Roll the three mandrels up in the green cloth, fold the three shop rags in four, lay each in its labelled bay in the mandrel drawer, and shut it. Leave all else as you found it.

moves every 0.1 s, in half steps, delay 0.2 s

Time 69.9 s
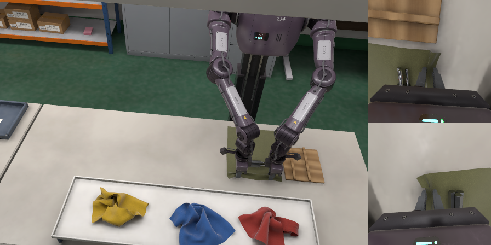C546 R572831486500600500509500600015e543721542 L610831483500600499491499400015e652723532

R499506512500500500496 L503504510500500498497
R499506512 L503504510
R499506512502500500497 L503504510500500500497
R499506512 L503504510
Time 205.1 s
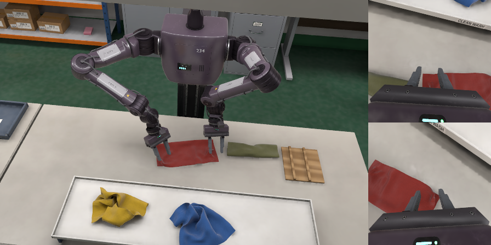C546 R489815501526590465419501441046e402722544 L547806498503584446400500494042e590698507

R528496521517522508505 L513466426498506500500e607530542
R526504524517522506500 L510468421498506500500e576518537
R526504524517522506503 L508466423498506500504
R527506526519522506500 L507468425498506500500
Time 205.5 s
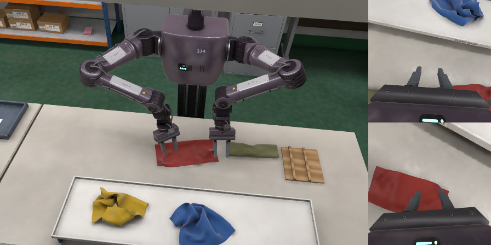C546 R494814505517595472412502453046e413721531 L550800484501583445400500498042e612702516

R529506525519520508500 L507468425498506500500
R531506525519520508500 L506468423498504500500
R531506525517522506500 L508470423498504500500
R531506525517522506500e558494472 L508470423498506500500e498490502
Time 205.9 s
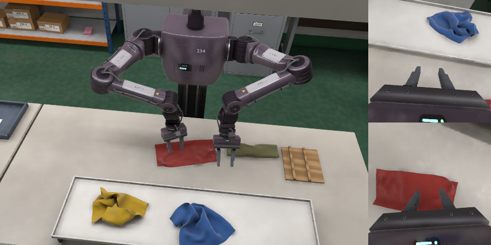C546 R502816510507599485404502471049e426723523 L552792464498583444400500503046e618700520

R529508525517520506503e560484474 L506468423498506500500
R526510524517520506500e552496481 L506468423498506500500
R522516522515518505500e545500486 L507468425498504500503
R515526515508510503500 L504474439498504500500
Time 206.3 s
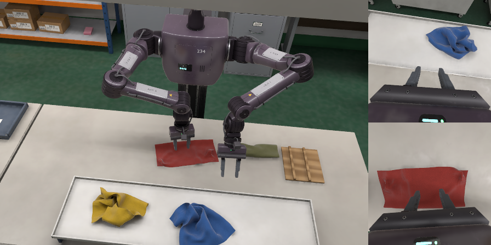C546 R508818515501600497401500487050e438722517 L554786446496582443400500507046e617698520

R507530505 L502482460
R500518502 L500488480
L498496498500500500496
R498500504 L498498504
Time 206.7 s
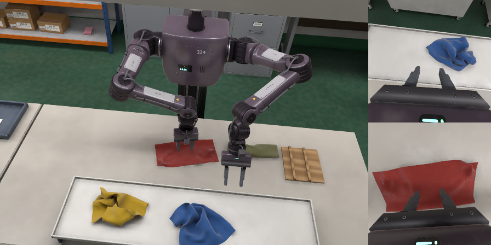C546 R510823516499600500401499489052e443724516 L555783438495582443400500508049e615698519

hold
L500498502498500500506
hold
hold
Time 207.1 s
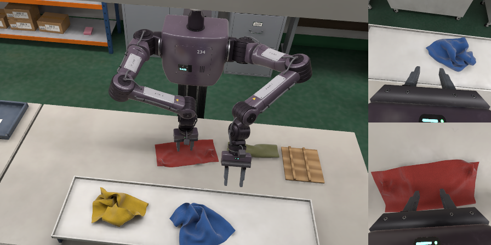C546 R510823516499600500401499489052e443724516 L555782438495582443400499509045e616698519

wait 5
R496498500 L494498503
hold
hold
hold
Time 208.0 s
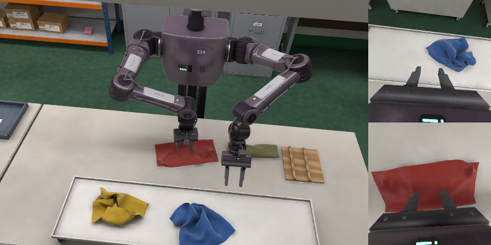C546 R509823516499600500401499489052e443724516 L555783438495582443400499509045e615698519

R500504504
R502508504
R504512504
R506516503500498498500
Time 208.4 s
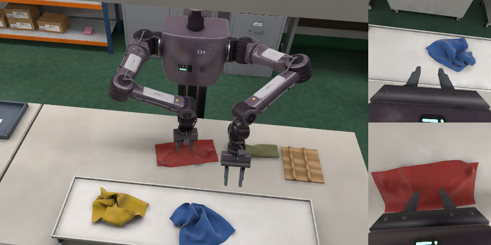C546 R510824516499600500401499489052e443725516 L554783438495582443400500509045e615698519

R504518504
R502516502 L498498504
R502516502500500500500
R500516502
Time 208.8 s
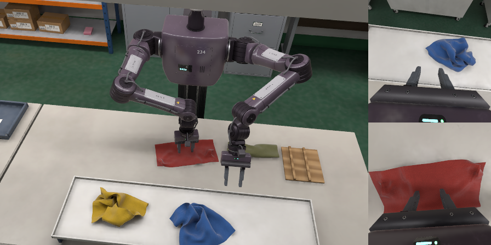C546 R511828517500600500401500488052e445727516 L555783438495582443400499509045e615698519

R498514502
R498510502
hold
hold
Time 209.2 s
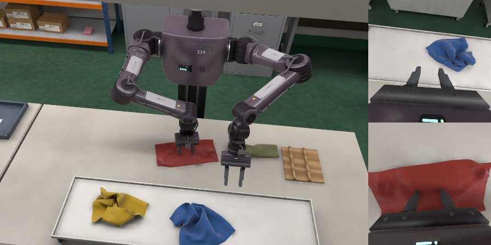C546 R511830517500600500401500488053e445729516 L555782439495582443400499509045e615698519

hold
R498504502500500500494
hold
hold
hold
